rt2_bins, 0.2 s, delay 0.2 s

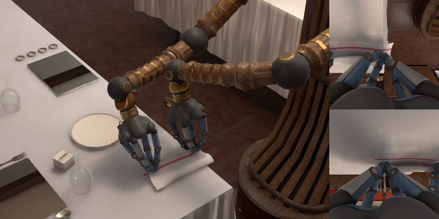R 837 -22 792, 0 58 -82, -71 57 41, 0, tips 0 -7 182, 10 2 184, -2 13 182, -10 4 180. L 658 -13 793, 0 35 -94, -71 -66 -25, 0, tips 0 4 181, 13 0 181, -2 -10 180, -15 -5 181. Camera 1600 1093 2076, -47 -64 -61, -80 60 -1

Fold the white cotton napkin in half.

0 128 128 128 128 128 128 255 128 128 128 128 128 128 128 128 128 128 128 128 128 128 128 128 128 128 255 128 128 128 128 128 128 128 128 128 128 128 128
